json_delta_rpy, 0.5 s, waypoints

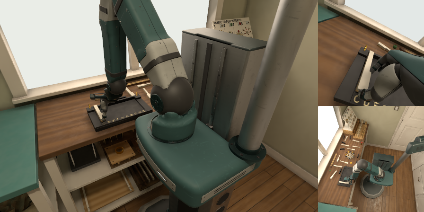R 166 -421 54, 27 -3 -96, -18 -98 -2, 32, tips 15 14 124, 15 76 125, 6 45 63. Base. Camera 312 355 574, -43 -73 -54, -86 51 0

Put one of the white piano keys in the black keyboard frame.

{"arm": {"position": {"x": 2.9, "y": -0.1, "z": -10.7}, "rotation": {"roll": 0.2, "pitch": 0.2, "yaw": 0.2}, "grip": 0.32, "thumb": {"thumb_x": 0.0, "thumb_y": -1.0, "thumb_z": 0.0}, "index": {"index_x": -0.1, "index_y": 1.1, "index_z": 0.0}, "middle": {"middle_x": 0.0, "middle_y": 0.1, "middle_z": 0.0}}, "base": {"forward": 0.3, "left": 0.0, "turn_left": 0.0}}
